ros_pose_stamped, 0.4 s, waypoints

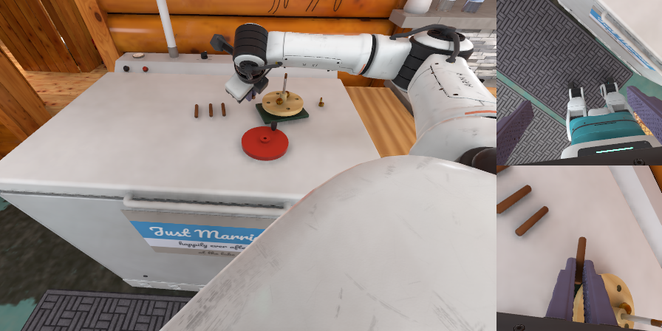R 546 -484 76, 48 -49 -72, -10 -85 51, 11. L 367 65 411, 0 0 -100, 0 -100 0, 128. Base. Head -45 47. Camera 127 -56 398, 48 -48 -73, -71 -71 0
right_pose: {position: {x: 0.5459, y: -0.4837, z: 0.0758}, orientation: {x: 0.928, y: 0.018, z: 0.255, w: 0.271}}
right_gripper: {position: 0.0106}
left_pose: {position: {x: 0.3669, y: 0.0651, z: 0.4112}, orientation: {x: 1.000, y: 0.000, z: 0.000, w: 0.000}}
left_gripper: {position: 0.1280}
base: {forward: 0.0000, left: 0.0000, turn_left: 0.000}
head: {pan: -0.785, tilt: 0.819}

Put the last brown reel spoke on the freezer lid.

right_pose: {position: {x: 0.5818, y: -0.4668, z: 0.0284}, orientation: {x: 0.879, y: -0.282, z: 0.362, w: 0.128}}
right_gripper: {position: 0.0002}
base: {forward: 0.0000, left: 0.0001, turn_left: 0.000}
head: {pan: -0.782, tilt: 0.818}
